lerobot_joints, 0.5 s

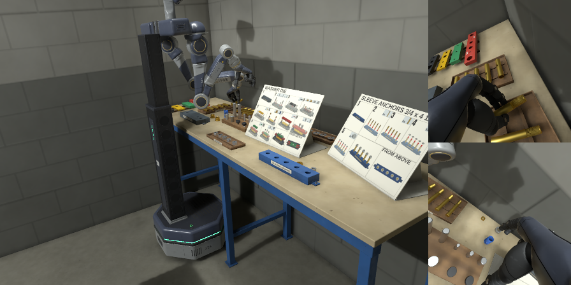R joints 12 3 20 141 19 -111 -20, 326 -277 252, 0 0 -100, 100 0 0, 96, tips 15 -12 123, 23 106 124, 6 106 125, -10 41 66, -21 39 60. L joints -36 33 4 61 -35 -108 131, 491 76 72, 21 -2 -98, 18 -98 6, 10, tips 15 -31 124, 24 -56 125, 6 -55 125, -10 -42 56, -22 -42 51. Torso joints 744. Base. Camera -663 -1770 595, 42 83 -35, 87 -48 -8
{"right_j1.pos": 12.3, "right_j2.pos": 3.1, "right_j3.pos": 20.1, "right_j4.pos": 141.5, "right_j5.pos": 19.3, "right_j6.pos": -111.0, "right_j7.pos": -20.2, "right_grip.pos": 100, "right_thumb_x.pos": 15.0, "right_thumb_y.pos": -12.3, "right_thumb_z.pos": 123.0, "right_index_x.pos": 23.2, "right_index_y.pos": 105.5, "right_index_z.pos": 124.3, "right_middle_x.pos": 5.9, "right_middle_y.pos": 106.1, "right_middle_z.pos": 125.3, "right_ring_x.pos": -9.7, "right_ring_y.pos": 40.5, "right_ring_z.pos": 66.5, "right_little_x.pos": -21.1, "right_little_y.pos": 39.2, "right_little_z.pos": 60.0, "left_j1.pos": -35.7, "left_j2.pos": 32.8, "left_j3.pos": 4.2, "left_j4.pos": 60.6, "left_j5.pos": -35.5, "left_j6.pos": -107.5, "left_j7.pos": 130.6, "left_grip.pos": 10, "left_thumb_x.pos": 15.0, "left_thumb_y.pos": -30.7, "left_thumb_z.pos": 124.2, "left_index_x.pos": 23.8, "left_index_y.pos": -55.9, "left_index_z.pos": 125.3, "left_middle_x.pos": 5.8, "left_middle_y.pos": -55.1, "left_middle_z.pos": 124.9, "left_ring_x.pos": -10.4, "left_ring_y.pos": -42.2, "left_ring_z.pos": 56.1, "left_little_x.pos": -21.8, "left_little_y.pos": -41.7, "left_little_z.pos": 51.3, "t1.pos": 744.5, "forward.pos": 0.0, "left.pos": 0.0, "turn_left.pos": 0.0}

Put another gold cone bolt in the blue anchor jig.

{"right_j1.pos": 9.6, "right_j2.pos": -0.1, "right_j3.pos": 17.7, "right_j4.pos": 141.8, "right_j5.pos": 15.3, "right_j6.pos": -105.8, "right_j7.pos": -14.2, "right_grip.pos": 100, "right_thumb_x.pos": 15.1, "right_thumb_y.pos": -10.1, "right_thumb_z.pos": 124.0, "right_index_x.pos": 23.2, "right_index_y.pos": 103.5, "right_index_z.pos": 125.3, "right_middle_x.pos": 5.9, "right_middle_y.pos": 103.1, "right_middle_z.pos": 125.3, "right_ring_x.pos": -9.7, "right_ring_y.pos": 40.6, "right_ring_z.pos": 66.5, "right_little_x.pos": -20.6, "right_little_y.pos": 39.1, "right_little_z.pos": 60.1, "left_j1.pos": -32.2, "left_j2.pos": 14.5, "left_j3.pos": 4.1, "left_j4.pos": 90.2, "left_j5.pos": -34.6, "left_j6.pos": -97.5, "left_j7.pos": 124.7, "left_grip.pos": 0, "left_thumb_x.pos": 16.4, "left_thumb_y.pos": -44.4, "left_thumb_z.pos": 120.2, "left_index_x.pos": 22.3, "left_index_y.pos": -49.1, "left_index_z.pos": 122.9, "left_middle_x.pos": 5.5, "left_middle_y.pos": -48.5, "left_middle_z.pos": 121.9, "left_ring_x.pos": -10.6, "left_ring_y.pos": -42.4, "left_ring_z.pos": 55.7, "left_little_x.pos": -21.1, "left_little_y.pos": -40.8, "left_little_z.pos": 52.1, "t1.pos": 744.5, "forward.pos": -0.1, "left.pos": 0.0, "turn_left.pos": 0.0}
